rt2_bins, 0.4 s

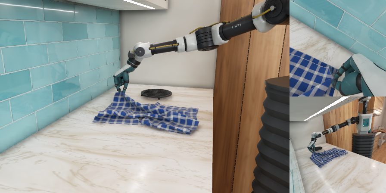R 349 -749 71, 5 21 -98, 71 -69 -11, 0, tips 15 40 124, 17 55 125, 6 44 64, -10 43 57, -22 41 52. Camera 825 321 376, -47 -84 -27, -87 49 0

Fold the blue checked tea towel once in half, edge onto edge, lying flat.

0 120 109 110 133 98 110 255 128 129 128 128 128 128 128 128 128 128 128 128 128 128 128
